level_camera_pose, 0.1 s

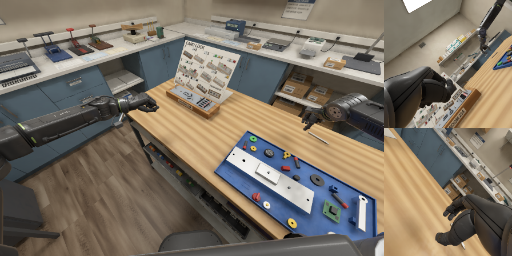R 522 447 422, -1 100 0, 47 1 88, 35, tips 13 13 105, 20 61 106, 5 61 105, -9 34 55, -18 33 50. L -153 376 453, 59 73 34, -67 68 -30, 0, tips 29 -55 85, 17 -35 54, 4 -34 54, -8 -32 49, -19 -32 46. Base. Head -5 48. Camera 547, 0 74 67, 100 0 0
R631612355499600500547501588035t500500500i500500500m500500500r500500500l500500500 L462594363559573534433568470000t500500500i500500500m500500500r500500500l500500500 B500500500 E500500

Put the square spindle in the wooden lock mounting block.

R645618353500600500564500577026t500509499i499495499m500493499r500500499 Lt500499500r500500501l500501500
